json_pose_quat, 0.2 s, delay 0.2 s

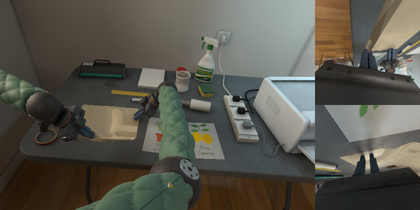R 794 282 16, -45 46 -76, -71 -71 -1, 14. L 540 227 106, 53 -14 -84, 67 67 32, 2. Camera 348 -307 685, 55 55 -63, 74 -67 6
{"right": {"position": [0.794, 0.282, 0.016], "rotation": [0.134, -0.868, 0.358, 0.316], "gripper": 0.014}, "left": {"position": [0.540, 0.227, 0.106], "rotation": [0.281, 0.401, 0.870, 0.052], "gripper": 0.002}}

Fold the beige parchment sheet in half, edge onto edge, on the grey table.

{"right": {"position": [0.793, 0.282, 0.012], "rotation": [0.134, -0.869, 0.358, 0.314]}, "left": {"position": [0.568, 0.256, 0.135], "rotation": [0.226, 0.372, 0.896, -0.085], "gripper": 0.000}}
